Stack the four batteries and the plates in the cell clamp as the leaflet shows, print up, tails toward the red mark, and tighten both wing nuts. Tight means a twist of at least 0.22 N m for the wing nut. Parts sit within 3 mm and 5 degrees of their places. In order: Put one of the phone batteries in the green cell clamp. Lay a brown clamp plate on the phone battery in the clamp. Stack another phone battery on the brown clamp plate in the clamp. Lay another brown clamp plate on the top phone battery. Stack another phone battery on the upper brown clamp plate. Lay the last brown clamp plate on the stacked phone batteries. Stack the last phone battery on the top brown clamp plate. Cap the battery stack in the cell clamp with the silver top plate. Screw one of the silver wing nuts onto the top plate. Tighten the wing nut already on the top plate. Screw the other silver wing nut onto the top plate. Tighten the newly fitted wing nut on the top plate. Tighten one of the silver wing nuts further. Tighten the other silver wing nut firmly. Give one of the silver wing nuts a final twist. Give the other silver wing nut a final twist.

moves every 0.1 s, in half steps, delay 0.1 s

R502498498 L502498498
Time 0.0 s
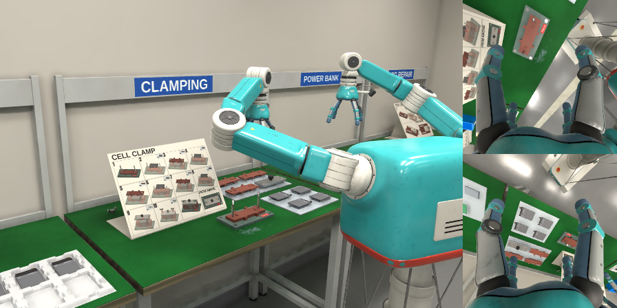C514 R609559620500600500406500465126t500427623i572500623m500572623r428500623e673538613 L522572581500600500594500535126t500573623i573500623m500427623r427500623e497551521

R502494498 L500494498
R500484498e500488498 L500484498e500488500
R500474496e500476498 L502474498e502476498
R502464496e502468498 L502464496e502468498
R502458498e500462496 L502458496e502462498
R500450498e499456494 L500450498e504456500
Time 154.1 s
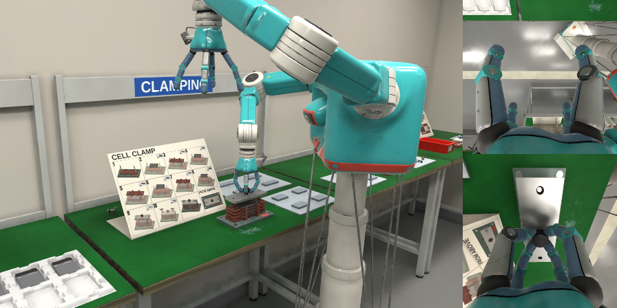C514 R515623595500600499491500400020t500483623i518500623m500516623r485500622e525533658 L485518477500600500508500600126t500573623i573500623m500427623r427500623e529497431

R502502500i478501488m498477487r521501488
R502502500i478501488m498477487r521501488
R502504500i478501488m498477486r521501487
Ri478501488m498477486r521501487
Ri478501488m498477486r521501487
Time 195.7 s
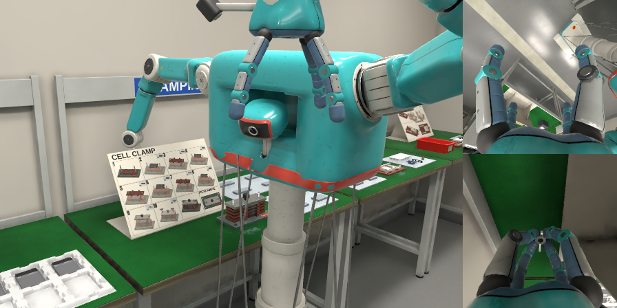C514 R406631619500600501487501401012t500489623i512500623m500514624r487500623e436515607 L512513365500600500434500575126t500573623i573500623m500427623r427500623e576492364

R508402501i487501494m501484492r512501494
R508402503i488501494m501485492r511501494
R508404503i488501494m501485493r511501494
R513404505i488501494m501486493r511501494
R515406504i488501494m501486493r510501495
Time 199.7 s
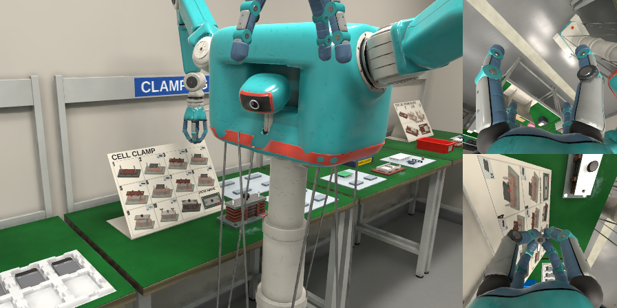C514 R469580606500600500491500400011t500488623i512500623m500513624r487500623e460453602 L512498364500600500434500575126t500573623i573500623m500427623r427500623e576477364

R563560467i488502494m502486493r510502495
R562560463i488502494m502486493r510502495
R564558459i488502494m502487493r510502495e460644522
R562560461i488502494m502487493r510502495
R560562463i488502494m502487493r510502494
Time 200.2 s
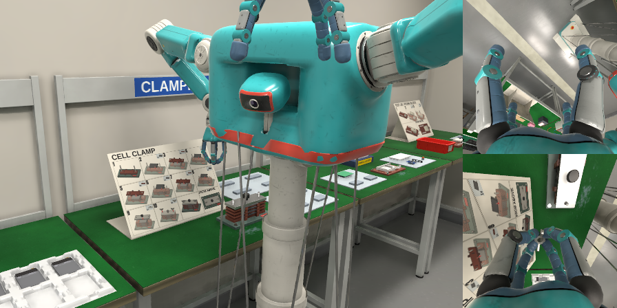C514 R487597596501600500491500400011t500488624i512500623m500513623r487500623e439487608 L512498364500600500434500575126t500573623i573500623m500427623r427500623e576477364

R556562458i488502494m502487493r510501494
R554556456i488501493m502487493r510501494
R542544463i488501494m502487493r510501495
R529532471i488501494m502487493r510501495
R516516484i488501494m502487493r510501495
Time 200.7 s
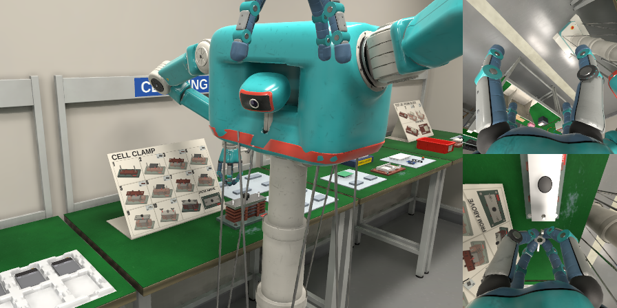C514 R500613585501600500491500400011t500488624i512500623m500513623r487500622e441522608 L512498364500600500434500575126t500573623i573500623m500427623r427500623e576477364

R506504495i488501494m502487493r510501495
Ri488501494m502487493r510501495
Ri488501494m502487493r510501495
Ri488501494m502487494r510501495
Ri488501494m502487494r510501495
Ri488501494m502487494r510501495
R500496500500500502500i488501494m502487493r510501495
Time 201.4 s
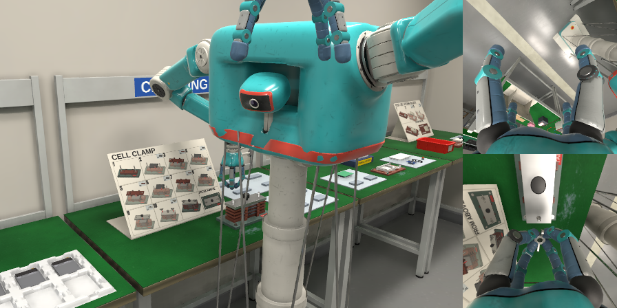C514 R502615584501600500491500400011t500488624i512500623m500513624r487500622e442527607 L512498365500600500434500575126t500573623i573500623m500427623r427500623e576477364

Ri488501494m502487493r510501495
R502498500i488501494m502487493r510501495
Ri488501494m502487493r510501495
R500506504i488501494m502487493r509501495
R501516508i488501494m502487493r509501495
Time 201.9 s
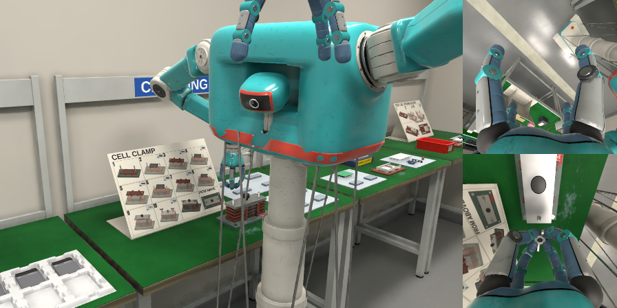C514 R502615584500600500491500400011t500488624i512500623m500513623r487500622e442527607 L512498365500600500434500575126t500573623i573500623m500427623r427500623e576477364

R503526508i488501494m502487494r509501496
R505532508i488501494m502487494r509501496
R503530506i488501494m502487494r509501496
R500522502i488501494m502487493r510501495
R498510500i488501494m502487493r510501495
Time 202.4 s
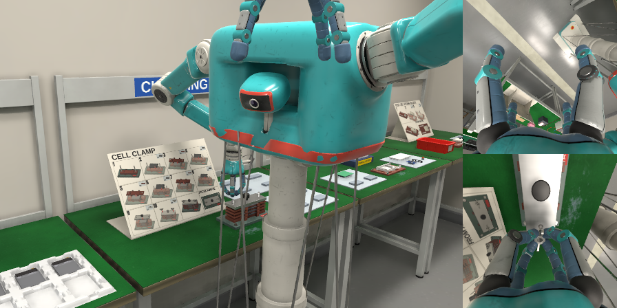C514 R502623586500600500491500400011t500488624i512500623m500513624r487500622e443532606 L512498365500600500434500575126t500573623i573500623m500427623r427500623e576477364

R500502500i488501494m502487493r510501495
Rt501509495i488501494m502487493r510501495
Ri488501494m502487493r510501495
Ri488501494m502487493r510501495
Ri488501494m502487493r510501495
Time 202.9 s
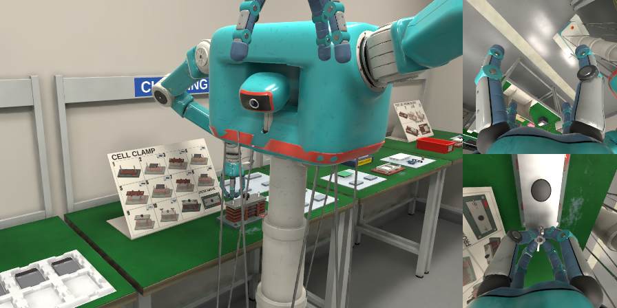C514 R502624585500600500491500400011t500488623i512500623m500512624r487500622e444533606 L512498365500600500434500575126t500573623i573500623m500427623r427500623e576477364

Ri488501494m502487493r510501495
Ri488501494m502487493r510501495
Ri488501494m502488493r510501495
Ri488501494m502488493r510501495
Ri488501494m502488493r510501495
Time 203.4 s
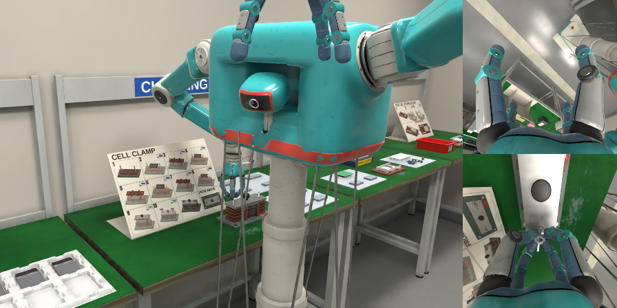C514 R502624585500600500491500400011t500488623i512500623m500513623r487500622e444533606 L512498365500600500434500575126t500573623i573500623m500427623r427500623e576477364

R500500500i488501494m502488494
R502502498m502488494
R502504498m502488494
Rm502488494
R500500500m502488494
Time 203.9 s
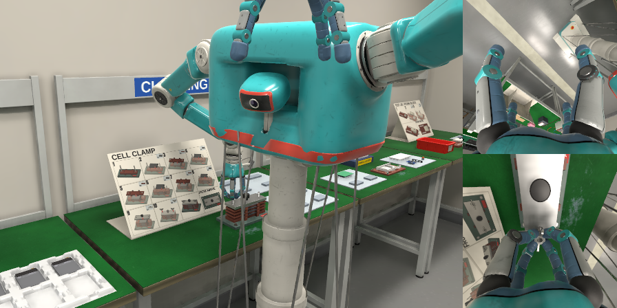C514 R502625585500600500491500400011t500488623i512500623m500513623r487500622e444534605 L512498365500600500434500575126t500573623i573500623m500427623r427500623e576477364

R502500500m502488494
R502502500m502488494
Rm502488494
R500500500m502488494
R500502500m502488494
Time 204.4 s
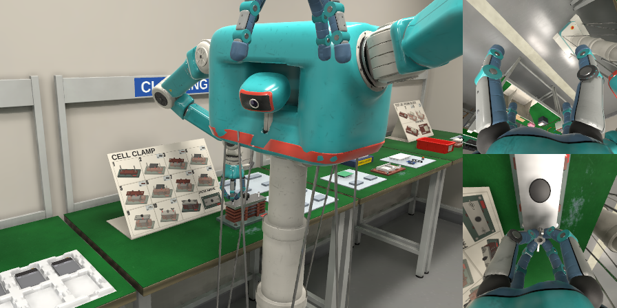C514 R502626585500600500491500400011t500488623i512500623m500513623r487500622e444535605 L512498365500600500434500575126t500573623i573500623m500427623r427500623e576477364

R500498500t501510495m502487494
Rt501511494i486500493m502485493r512500494
Rm502485493
Rm502485493
Rm502485492
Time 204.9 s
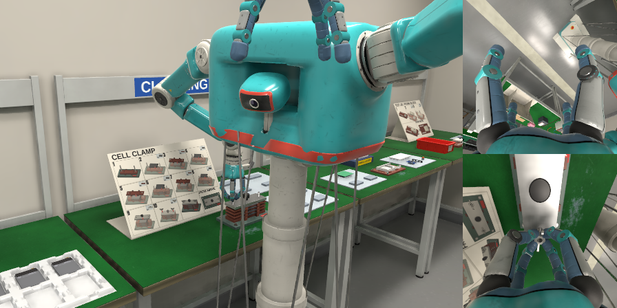C514 R502626585500600500491500400011t500488623i512500623m500512624r487500622e444535605 L512498365500600500434500575126t500573623i573500623m500427623r427500623e576477364

Rm502485492
Ri486500492m502485491r513500493
R500498500500510500500t501513493i484500491m502483490r515500492
R500498500500528500500m502483491
R502500500500550500500t501513493m502484491
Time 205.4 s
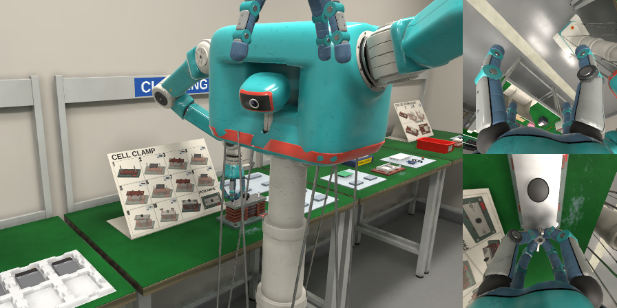C514 R502626585500600500485500401010t500488623i512500623m500512623r488500622e444534605 L512498364500600500434500575126t500573623i573500623m500427623r427500623e576477364

R502500502500568500500t501513493m503484491r514500492
R500498502500578500500t501512493i486500492m502485492r513500493
R500500500500582500500t501513493i484500491m503483491r514500492
R500500500498584500500t501513493m503483491
R498498500498582502500t501511494i486500493m502486492r512500494
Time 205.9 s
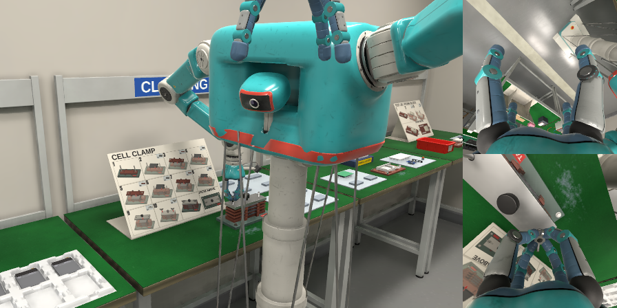C514 R502626585500600500426501433010t500489623i512500623m500512623r488500622e448531610 L512498365500600500434500575126t500573623i573500623m500427623r427500623e576477364

R498498500500582500500t501512493i485500492m503484491r513500493 L500498500
R500498500500582500500t501513492i484500491m503483490r514500492
R500498500500582500500t501513493m503484491
R500500500500582500500t501513493m503484491
R500500500500580500500t501513493m503484491
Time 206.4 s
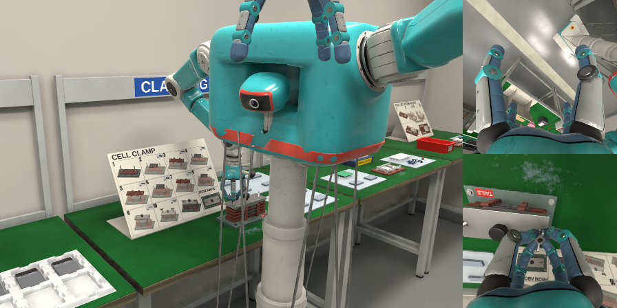C514 R502627585500600500400500505010t500489623i512500623m500512623r488500622e454528615 L512498365500600500434500575126t500573623i573500623m500427623r427500623e576477364

R500500500500580502500t501513493m503484491
R500500500500582502500t501513493m503484491
R500500500500582500500t501513493m503484491
R500500500500582500500t501513493m503484491
R500500500500582500500t501513493m503483491
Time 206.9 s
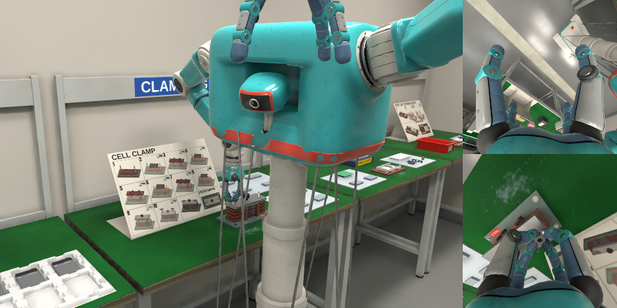C514 R502628585500600500432500574010t500489623i512500623m500512623r488500622e460525618 L512498365500600500434500575126t500573623i573500623m500427623r427500623e576477364

R500500500498582500500t501513493m503483491
R500498500500582500500t501513493m503483491
R500498500500582500500t501513493m503483491
R500500500500582502500t501513493m503483491
R500500500500582502500t501513493m503483491
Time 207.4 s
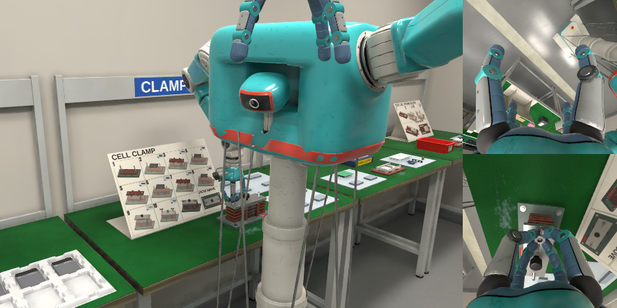C514 R502628585500600500505500600010t500489623i512500623m500512624r488500622e468522622 L512498365500600500434500575126t500573623i573500623m500427623r427500623e576477364

R500500500500582500500t501513493m503483491
R500500500500582500500t501513493m503483491
R500500500500582500500t501512494i485499492m503485492r512499494
R500500498500580500500t501510494i487499493m503486493r510499495
R500498498500582500500t501509495i488499494m502488494r508499496
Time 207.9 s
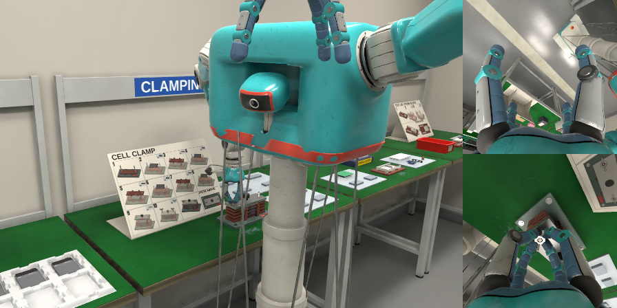C514 R502629585501600500574499567011t500489623i512500623m500513624r487500622e478520625 L512498365500600500434500575126t500573623i573500623m500427623r427500623e576477364

R500498498500582502500t501511494i486499493m503486493r511499495
R500500498500582502500t501512493i485499492m503484491r513499493
R500500498498570500500t501513493i484499491m503483490r514499492
R500500498498554500500t501513493m503483490
R500500498500532500500t501513493m503483491
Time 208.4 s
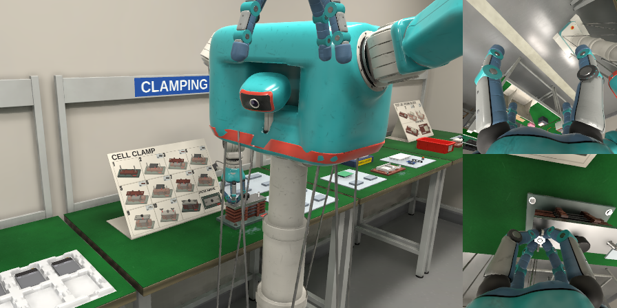C514 R502629585500600500600500501010t500489623i512500623m500512623r488500622e490517627 L512498365500600500434500575126t500573623i573500623m500427623r427500623e576477364

R500498498500512500500t501513493i484499491m503483491
Rt501513493i484499491m503483491
R500500498t501513493i484499491m503483490r513499493
Rt501513493i484499491m503483490r513499493
Rt501513493i484499491m503483490r513499493
Rt501513493i484499491m503483491r513499493
Rt501513493i484499491m503483491r513499493
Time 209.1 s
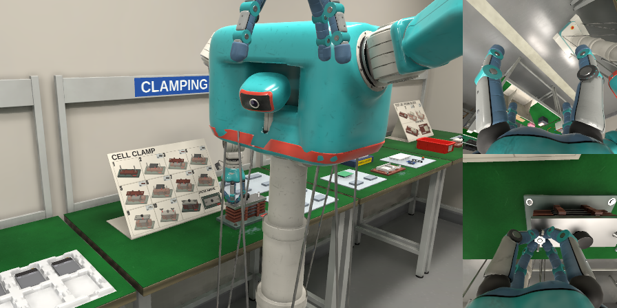C514 R502629585500600500600500491010t500489623i512500623m500512623r488500622e490517627 L512498365500600500434500575126t500573623i573500623m500427623r427500623e576477364

R500498500500500500500t501513493i484499491m503483491r513499493
Rt501513493i484499491m503483491r513499493
R500498498t501512493i485499492m502484491r513499493e488504499
Rt500506497i492500496m501492496r506500497
Rt500499500i500500501m500500501r499500500
Rt500498500i501500500m500501500r498500500
